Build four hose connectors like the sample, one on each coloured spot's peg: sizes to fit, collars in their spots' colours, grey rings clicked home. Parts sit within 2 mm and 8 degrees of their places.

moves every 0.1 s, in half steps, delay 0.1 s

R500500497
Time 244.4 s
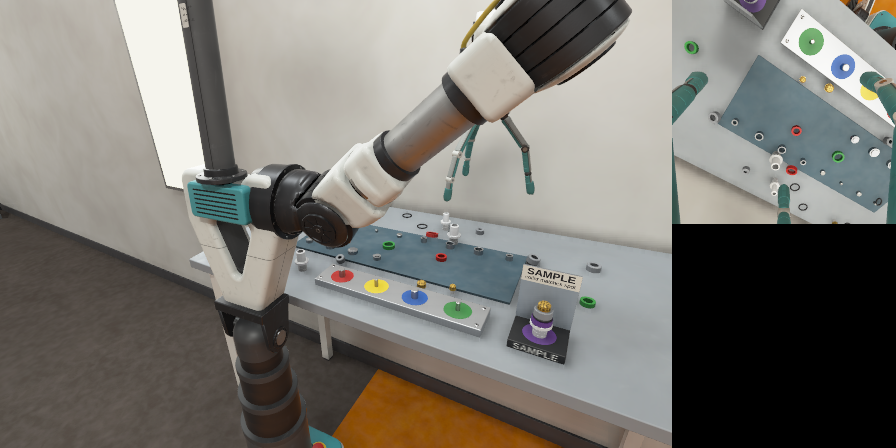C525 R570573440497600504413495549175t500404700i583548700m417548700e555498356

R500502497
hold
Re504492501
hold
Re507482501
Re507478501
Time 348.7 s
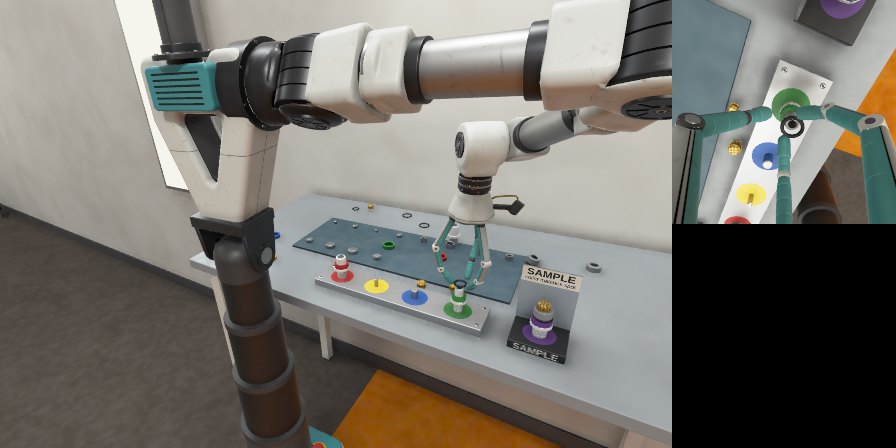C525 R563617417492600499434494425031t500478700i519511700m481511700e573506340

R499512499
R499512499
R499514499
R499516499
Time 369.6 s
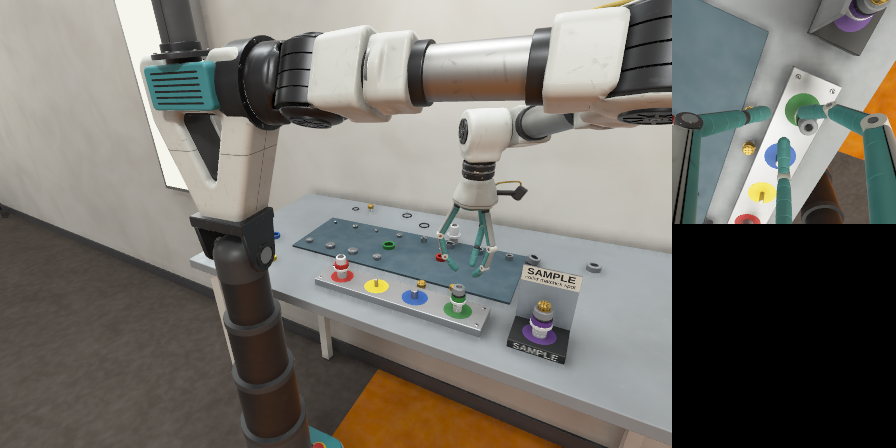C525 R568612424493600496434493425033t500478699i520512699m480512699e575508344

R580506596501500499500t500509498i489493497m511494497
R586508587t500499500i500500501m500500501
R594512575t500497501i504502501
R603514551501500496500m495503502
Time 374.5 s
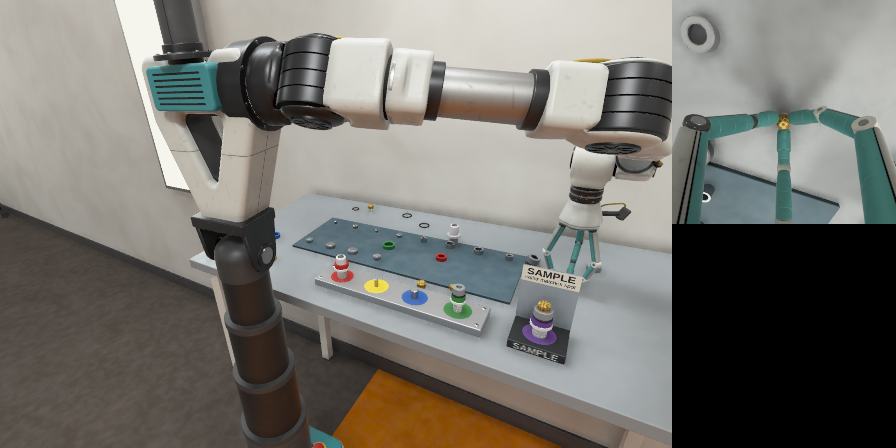C525 R631634437496600498434496425011t500488698i510506697m491505698e586523371

Rt500509497i487492495m513492494
Rt500520491i474485487m526485486
hold
Rt500517493i476486489m523487489
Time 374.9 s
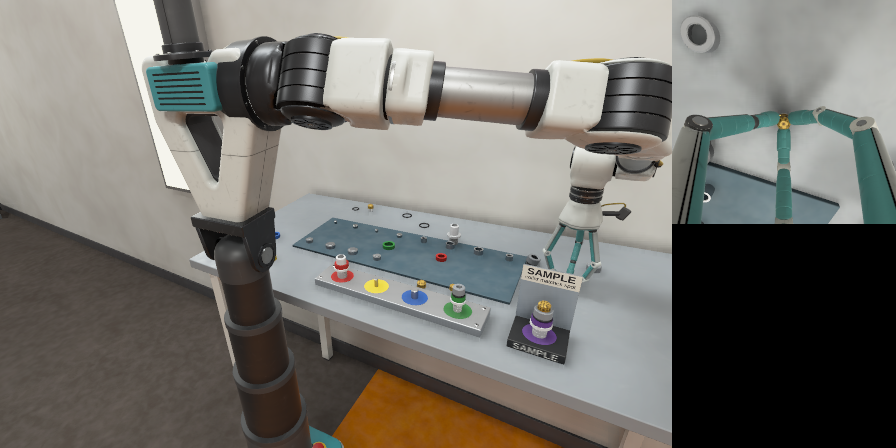C525 R631634437496600498434496425009t500489697i510506698m492505697e586523371

Rt500517493i475485488m524486488
Rt500518493i475484487
Rm525486488
hold
hold
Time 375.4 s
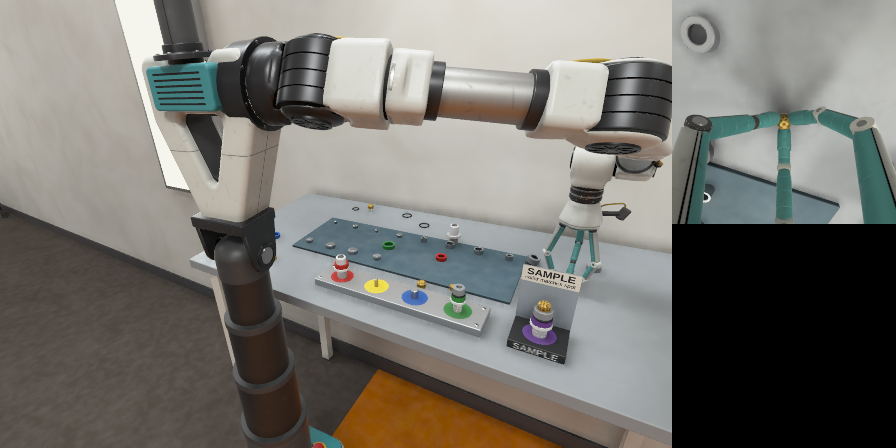C525 R631634437496600498434496425009t500489697i510506698m492505697e586523371

R497490500
R497480500
R497462500
R493446499
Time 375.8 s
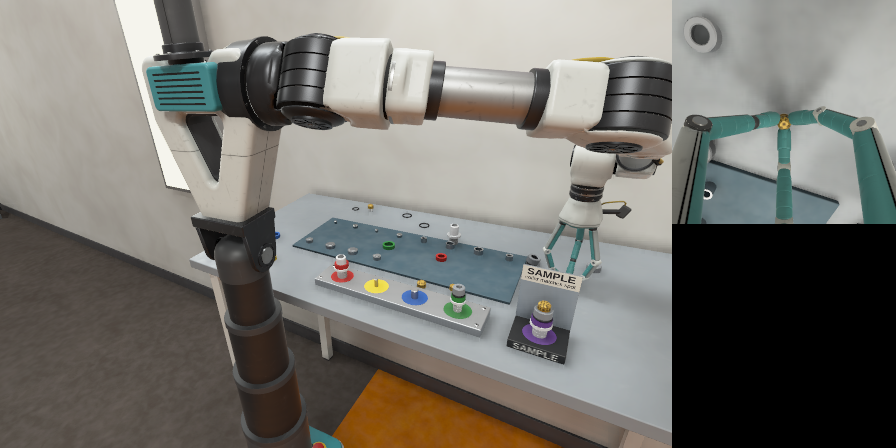C525 R631633437496600498434496425009t500489697i510506698m492505697e586522371

R475434501
R449428502
R420436505
R397448506
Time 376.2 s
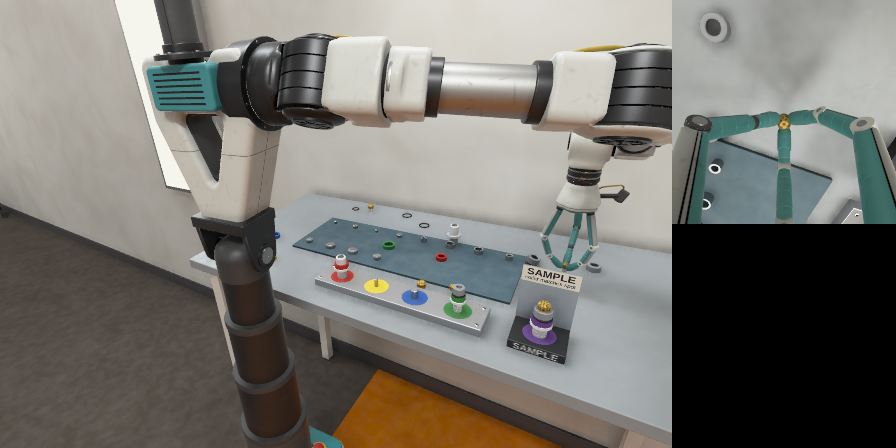C525 R627623437496600498434496425009t500489697i510506698m492505697e585519367

R384460505
R381466505
R378468505
R377470504
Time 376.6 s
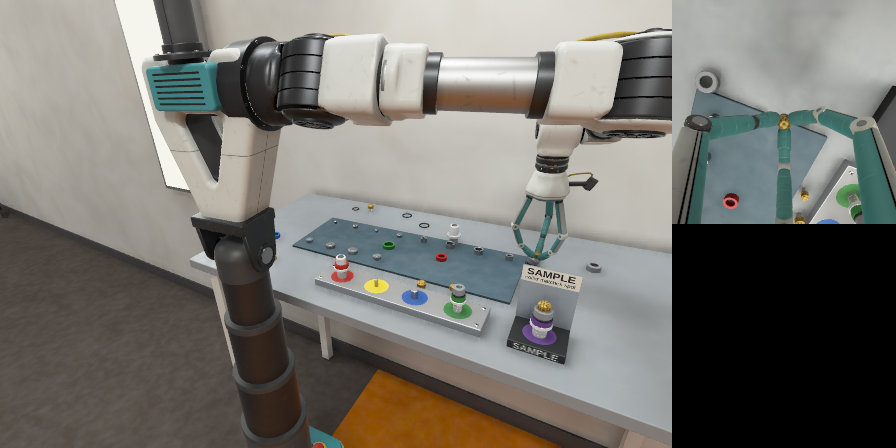C525 R609616438497600498434496425009t500489697i510506698m492505697e583516360

R375474497
R376476487
R382482465
R390488445
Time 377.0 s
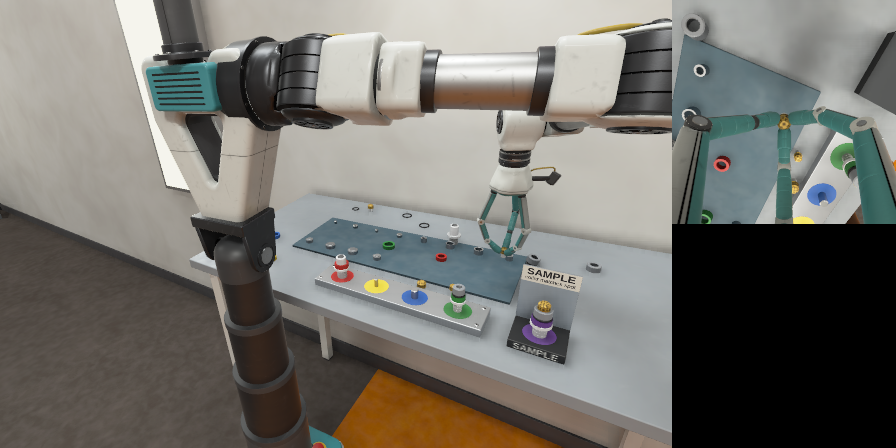C525 R590612438497600498434496425009t500489697i510506698m492505697e582514356

R398492431
R403496425
R409500427
R416504431e468480446
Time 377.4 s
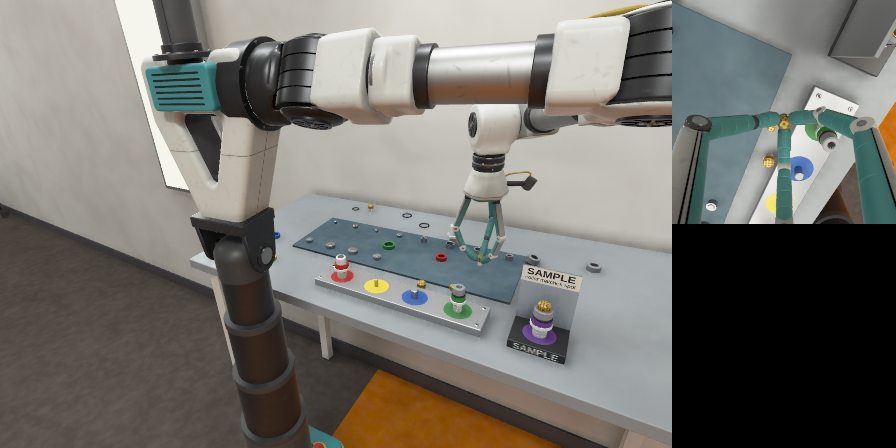C525 R575611429497600498434496425009t500489697i510506698m492505697e577510348

R431506436
R448510444
R464510456i474484486m523485488
R476510470499500501500
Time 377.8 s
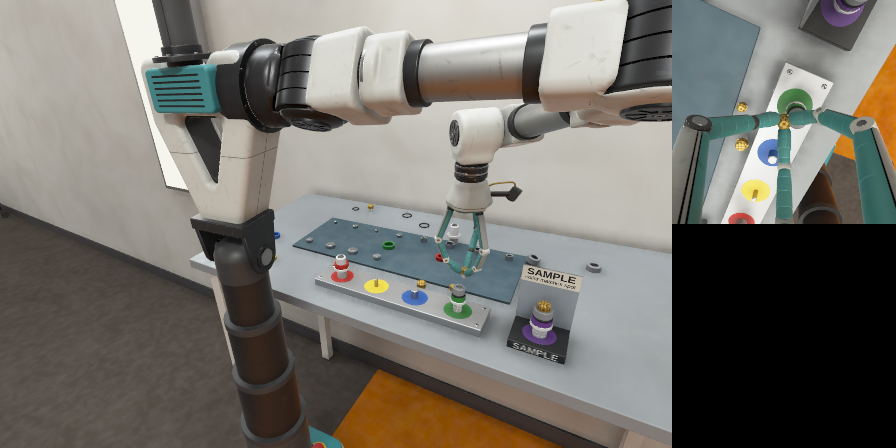C525 R563612418496600498434496425009t500489697i510506698m492505697e572506340

R488508484
R494504492i474483486m525486488
hold
hold
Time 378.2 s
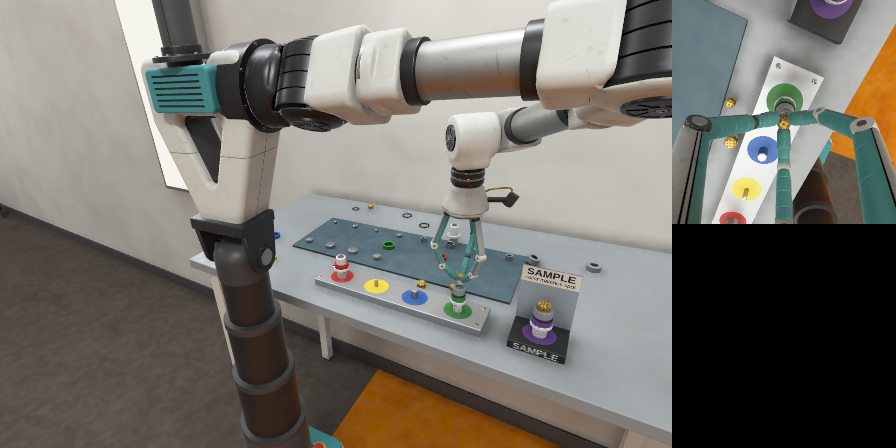C525 R561613415496600498434495425009t500489697i510506697m492505697e571505338

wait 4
R501502499
hold
hold
hold
R499502499
R496504499
R494506500
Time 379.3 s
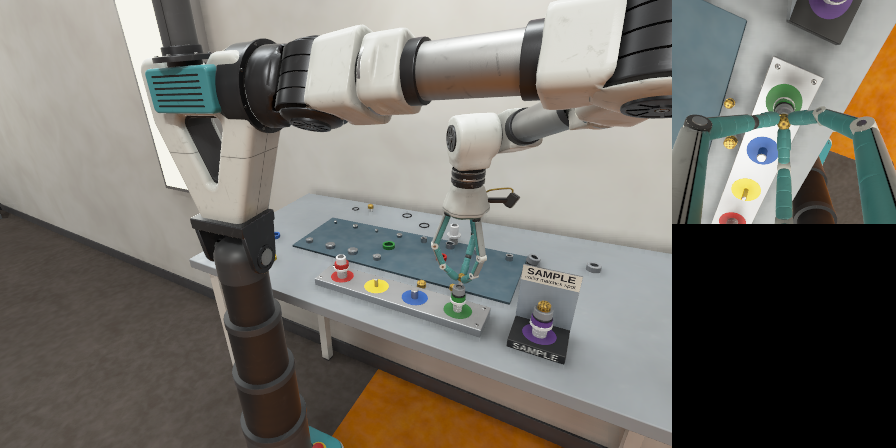C525 R561613415496600497434495425009t500489697i510506697m492505697e571505338

R494506500
hold
hold
hold
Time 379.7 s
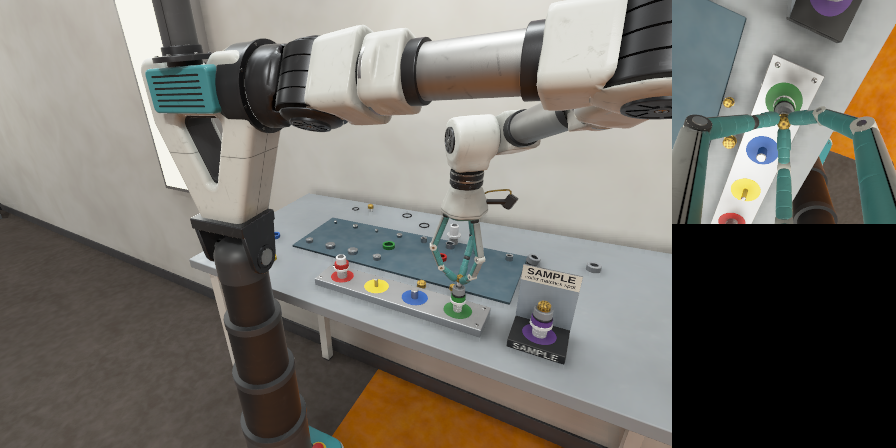C525 R560614415496600497434495425009t500489697i510506697m492505697e571505338

R499502499
R499504499
R499508499
R500510497
R500510497
R500510497
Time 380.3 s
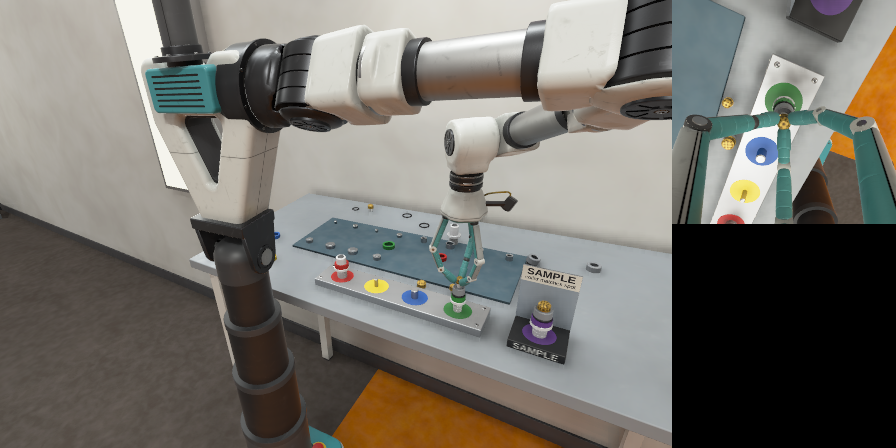C525 R560615415496600497434495425009t500489697i510506697m492505697e571505338

R499510499
R500510500i474482486
R500508500
R500506500
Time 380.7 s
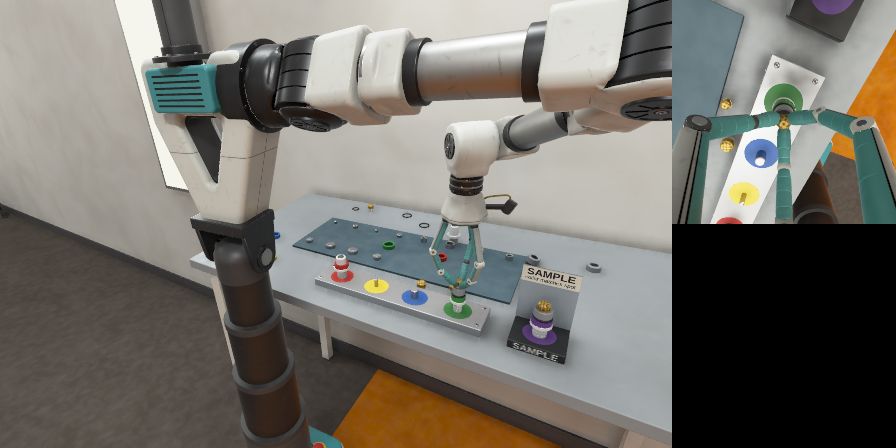C525 R560616415496600497434495425009t500489697i510505697m492505697e572506339

hold
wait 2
Rt500514495i480486490m518489492
Rt500505498i493495497m506496497
Rt500499500i501500500m499500500
